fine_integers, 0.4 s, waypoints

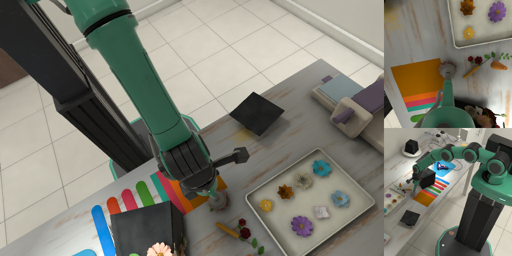R 96 -542 10, 9 -7 -99, -10 -99 6, 0. Camera 51 -696 617, 14 53 -84, 85 -49 -17
9625,-54154,973,30696,-1484,1481,0

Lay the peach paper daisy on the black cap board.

10836,-53474,5806,29279,-1183,1497,0
